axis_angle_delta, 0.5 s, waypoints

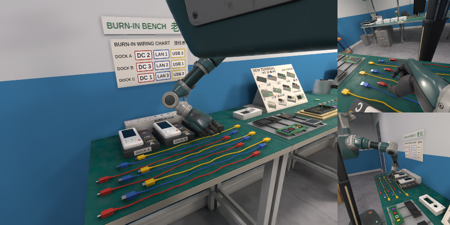R 307 -334 63, -22 -67 -71, -95 32 -1, 11, tips 15 28 125, 15 64 125, 6 44 74, -10 40 66, -21 39 60. Base. Camera -6 211 345, 70 -64 -31, -69 -72 -7

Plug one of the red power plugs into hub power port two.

position: -0.4 -1.4 -2.0; rotation: 0.51 0.71 0.48 0.7; gripper: 1.1; thumb: 0.0 0.0 0.0; index: 0.0 0.0 0.0; middle: 0.0 0.0 0.0; ring: 0.0 0.0 0.0; little: 0.0 0.0 0.0
base: 0.0 0.0 0.0
